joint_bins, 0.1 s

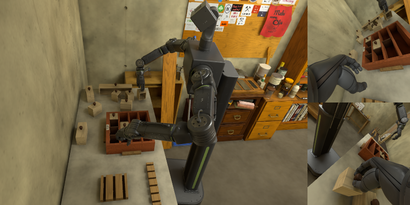R joints 37 66 -69 86 113 -62 -101, 384 -326 112, 0 0 -100, -19 98 0, 10, tips 13 29 104, 20 51 105, 6 51 105, -8 35 48, -18 34 43. L joints 59 85 -84 109 101 -34 -36, 430 340 229, 0 0 -100, -68 73 0, 30, tips 12 -18 104, 20 -60 105, 5 -61 105, -9 -34 56, -18 -33 50. Torso joints 941. Base. Camera 338 1079 1068, -3 -79 -61, -100 -2 9

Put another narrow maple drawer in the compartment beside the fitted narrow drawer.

133 134 128 136 130 125 134 0 129 129 128 128 127 128 128 128 128 128 128 128 128 128 128 128 128 128 128 128 128 128 95 128 128 128 128 128 128 128 128 128 128 128 128 128 128 128 128 128 128 128
